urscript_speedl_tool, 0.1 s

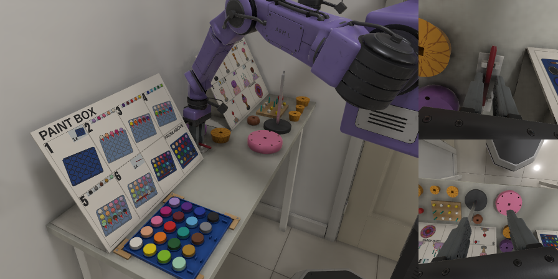R 291 246 970, 0 100 0, -23 0 -97, 60. L -44 527 903, -4 100 -6, -55 -7 -83, 20. Base. Camera 1335, 0 50 87, 100 0 0

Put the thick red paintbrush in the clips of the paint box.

speedl(in_tool([0.000, 0.000, 0.000, 0.00, 0.00, 0.00]), a=5) # right
rq_move(93) # right
speedl(in_tool([-0.001, 0.002, 0.006, 0.00, 0.00, 0.00]), a=5) # left
rq_move(204) # left
set_base([0.000, 0.000, 0.00])
